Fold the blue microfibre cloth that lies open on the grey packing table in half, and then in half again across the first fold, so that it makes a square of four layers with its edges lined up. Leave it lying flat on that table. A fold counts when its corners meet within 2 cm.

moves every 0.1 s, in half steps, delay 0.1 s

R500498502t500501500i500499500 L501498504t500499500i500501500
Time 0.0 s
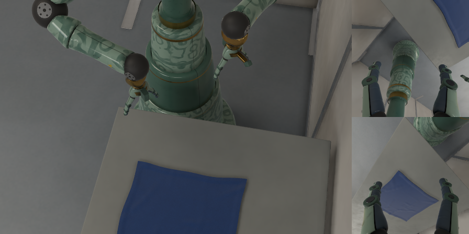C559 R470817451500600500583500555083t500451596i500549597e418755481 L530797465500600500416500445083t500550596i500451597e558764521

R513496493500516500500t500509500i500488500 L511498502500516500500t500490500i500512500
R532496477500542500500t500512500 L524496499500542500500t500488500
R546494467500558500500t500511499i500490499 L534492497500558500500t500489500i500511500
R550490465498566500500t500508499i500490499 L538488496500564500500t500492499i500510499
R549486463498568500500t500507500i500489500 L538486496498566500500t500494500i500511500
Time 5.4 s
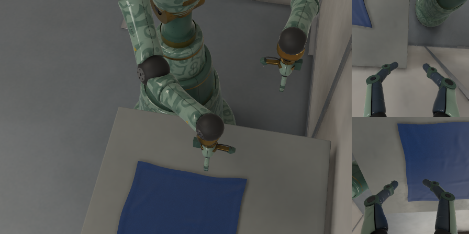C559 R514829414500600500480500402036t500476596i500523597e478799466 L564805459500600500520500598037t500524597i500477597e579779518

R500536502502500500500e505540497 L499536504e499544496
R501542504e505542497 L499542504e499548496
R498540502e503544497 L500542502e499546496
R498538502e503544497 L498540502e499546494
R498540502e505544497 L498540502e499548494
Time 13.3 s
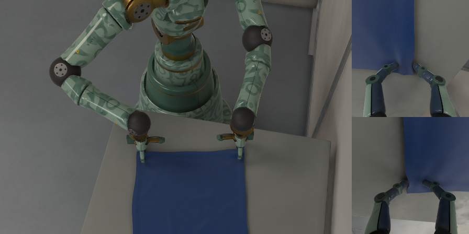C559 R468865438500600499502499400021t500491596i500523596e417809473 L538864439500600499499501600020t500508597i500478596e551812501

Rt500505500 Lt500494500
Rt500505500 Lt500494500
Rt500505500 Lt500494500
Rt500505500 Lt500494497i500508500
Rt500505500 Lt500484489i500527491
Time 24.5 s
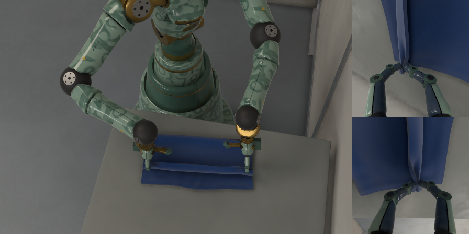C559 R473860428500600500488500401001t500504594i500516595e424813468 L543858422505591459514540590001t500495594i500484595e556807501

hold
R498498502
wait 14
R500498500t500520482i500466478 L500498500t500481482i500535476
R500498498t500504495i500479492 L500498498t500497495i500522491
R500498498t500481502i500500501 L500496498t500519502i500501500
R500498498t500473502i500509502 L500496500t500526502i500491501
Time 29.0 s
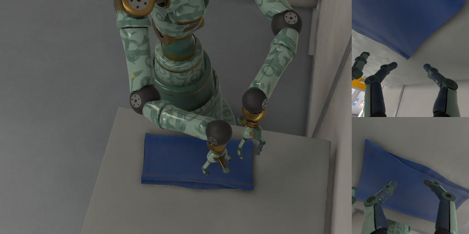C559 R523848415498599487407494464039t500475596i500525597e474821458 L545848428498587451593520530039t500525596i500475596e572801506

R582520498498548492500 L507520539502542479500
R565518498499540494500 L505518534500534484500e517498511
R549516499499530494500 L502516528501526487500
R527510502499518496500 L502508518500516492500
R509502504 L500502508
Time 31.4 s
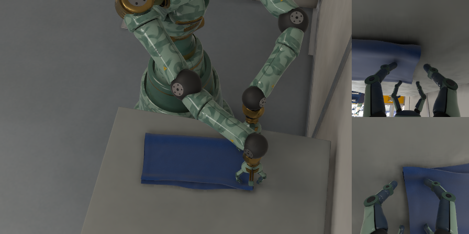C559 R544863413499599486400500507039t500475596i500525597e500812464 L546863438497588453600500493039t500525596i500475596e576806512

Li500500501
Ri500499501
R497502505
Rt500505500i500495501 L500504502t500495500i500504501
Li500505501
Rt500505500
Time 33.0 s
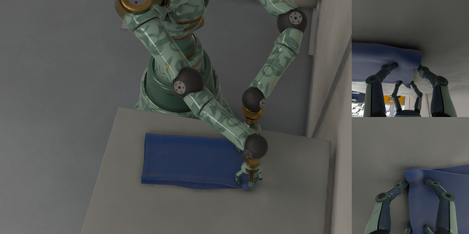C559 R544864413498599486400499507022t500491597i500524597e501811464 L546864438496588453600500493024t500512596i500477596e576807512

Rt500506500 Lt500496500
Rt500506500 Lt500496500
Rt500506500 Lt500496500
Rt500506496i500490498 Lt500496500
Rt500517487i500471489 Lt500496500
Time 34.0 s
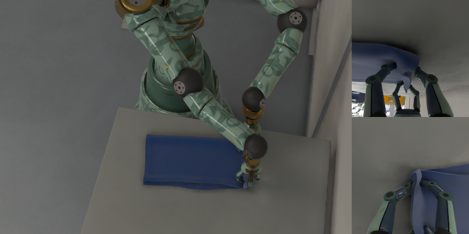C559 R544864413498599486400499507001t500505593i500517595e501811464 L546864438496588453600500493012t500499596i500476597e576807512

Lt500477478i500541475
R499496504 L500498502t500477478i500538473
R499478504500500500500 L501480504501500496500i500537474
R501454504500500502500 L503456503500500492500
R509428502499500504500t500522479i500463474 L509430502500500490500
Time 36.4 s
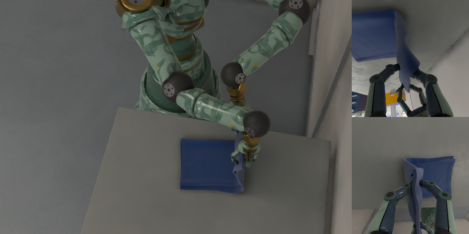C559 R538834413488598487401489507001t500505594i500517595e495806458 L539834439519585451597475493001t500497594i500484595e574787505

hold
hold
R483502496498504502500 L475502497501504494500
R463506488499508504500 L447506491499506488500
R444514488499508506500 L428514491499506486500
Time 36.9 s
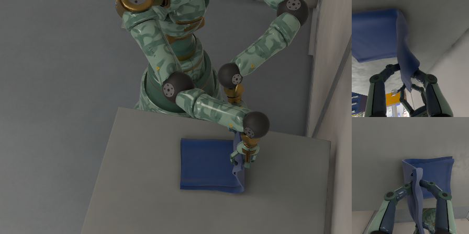C559 R536834413487598487401488509001t500505594i500517595e494806458 L536834438520585451596472491001t500497594i500485595e572787504

R433524492499506506500 L421524497499506486500
R427534504501504504500 L423534505499504488500t500476477
R429542512501502504500 L429544512499502488500
R437550512501500504500 L437552512498500492500
R449554509 L449554509499500494500
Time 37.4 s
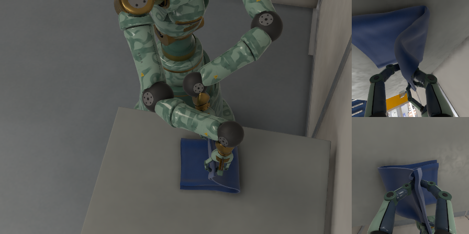C559 R520842412483598488402484513001t500505594i500517595e481816457 L518842438528582450592462488001t500497594i500485595e555792496

R461554507500500502500e463524508 L463554508
R473548506 L473548508
R482540504 L481540506
R489530505 L489528505
R493516504 L495514503500500498500
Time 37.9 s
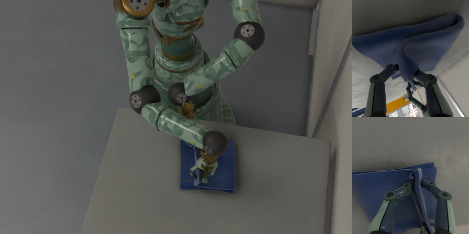C559 R510856413481598488402483513001t500505594i500517595e471823459 L508856439530581449591459489001t500497595i500485595e544800495

hold
hold
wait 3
R502496502 L503498503
hold
hold
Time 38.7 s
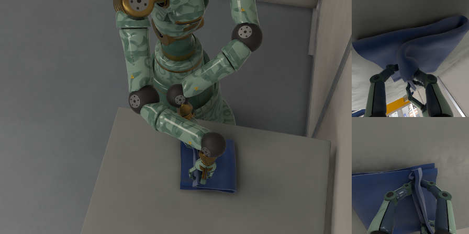C559 R509858413481598488402483513001t500505594i500517595e471824460 L508858439531581449590459489001t500497595i500485595e543802496

L501498504
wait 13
R498498502t500521480i500463474 L499498504t500477478i500535475
R495498503t500510491i500471485 L495498505t500487489i500527486
R495498503t500490501i500491498 L493498506t500508500i500507499
R495496503t500474503i500506501 L495498503t500525502i500492502
R495496503t500471502i500510501 L495498503t500528501i500488502
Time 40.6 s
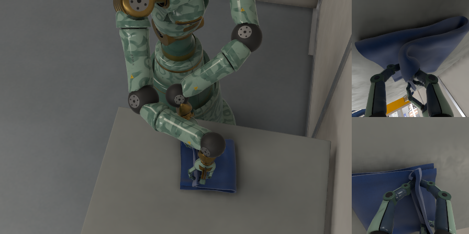C559 R509858413481598488402483513003t500502594i500516596e470824460 L507858439531581449590459489003t500500595i500486595e542802496

R493498504t500476501i500512502 L495498503t500523500i500486502
R493498504t500491500i500506501 L495498503t500509499i500493500
R493498504500500502500t500499500i500502500 L495498503498500502500t500501500i500498500e499514504
R491498504500500508500t500502500 L491498504500500508500t500498501
R487498505501500514500 L487498505501500514500t500498500
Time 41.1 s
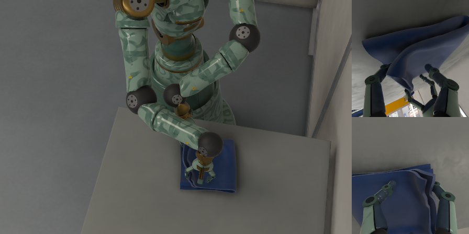C559 R507858413481597488402483513041t500473596i500525597e469824460 L506858439531581449590459489042t500527596i500475597e541803496

R480498504502500520500 L481496506502500520500t500499500
R475496506503500522500 L475494509503500524500
R470490504502500520500 L472490514507500523500
R468484503501500516500 L469486519509500521500
R468484503501500514500e483484487 L470486521511498522500
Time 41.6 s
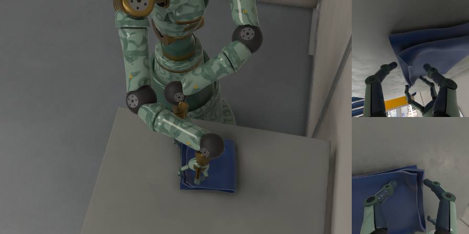C559 R501857413465593490407466512039t500475596i500525597e468823459 L499857441515586452596476488040t500525596i500475597e543805497

R470488503501500514500e478474482 L473492524514498526500
R478502503e485484489 L482512520515500523500
R488510503e493496497 L493524514516500519500
R499490504500500498500e497494497 L498500509515500511500
R507456503499500494500e491474486 L501462504513500505500
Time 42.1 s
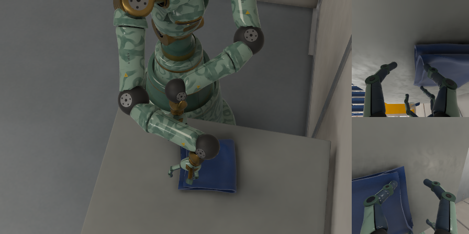C559 R495856413457590491410458512039t500475596i500525597e463820457 L493858446498593464599497487040t500525596i500475597e545808498

R509432502497500488500e480452476 L503432503513500501500
R505422503497500484500e472446475 L506418501510500500500
R495420503495498479500e460456484 L522414497508500498500
R484422503492498473500 L541414493506500499500
R474430504491498469500 L563420486504500499500
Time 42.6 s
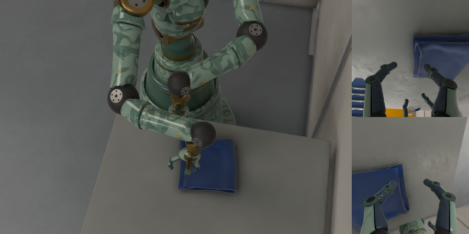C559 R496842413466593489406467512039t500475596i500525597e456810452 L494844446496596473599501487040t500525596i500475597e547799496

R466440503492498471500 L576428481504500499500
R462452504493500477500 L580442480504500499500
R462464504494500481500 L576454483504500499500
R466476503494500483500 L567466487
R472486502497500486500 L553476488502500500500
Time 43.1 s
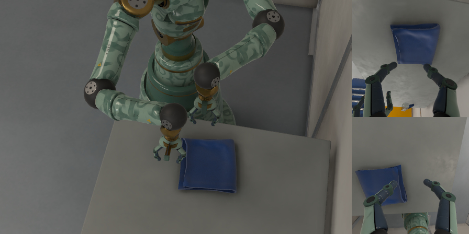C559 R487826413491598481401493512039t500475596i500525597e441805454 L514825440497598478599501487040t500525596i500475597e557790497

R484492503 L532488495
R495496503500500498500 L514494499
hold
hold
hold
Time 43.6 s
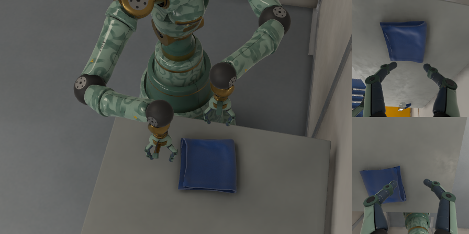C559 R483824413497598479401500513039t500475596i500525597e436804456 L522822438497598479599501487040t500525596i500475597e560789498

hold
hold
hold
hold
hold
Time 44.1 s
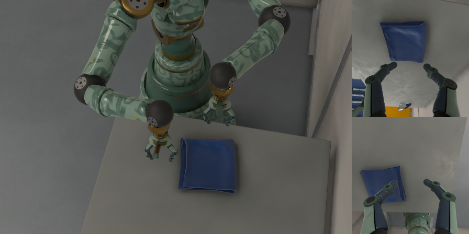C559 R483824413497598479401500513039t500475596i500525597e436804456 L521822438497598479599500487040t500525596i500475597e560789498

hold
hold
hold
hold
hold
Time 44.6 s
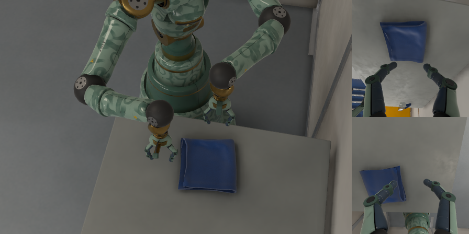C559 R483824413497598479401500513039t500475596i500525597e436804456 L521822438497598479599500487040t500525596i500475597e560789498

done
